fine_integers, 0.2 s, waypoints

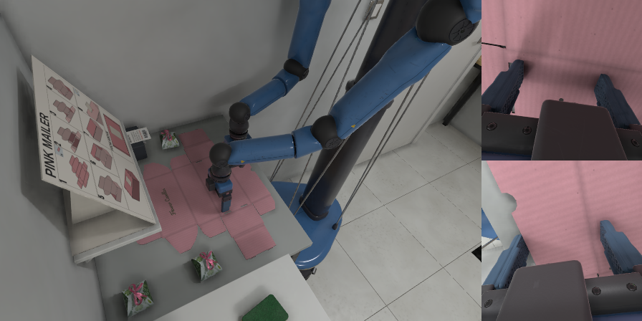R 383 -81 16, 5 13 -99, 100 -8 4, 94. L 516 47 15, 1 0 -100, 1 -100 0, 93. Base. Camera 772 573 875, -35 -56 -75, -89 45 8
38308,-8115,1635,-22491,-20897,-1934,9400,51596,4697,1475,31411,186,191,9345,0,0,0

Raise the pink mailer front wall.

39157,-8149,2074,-21690,-20316,-3828,9400,51035,4848,-446,31424,53,12,9400,-21,0,-2
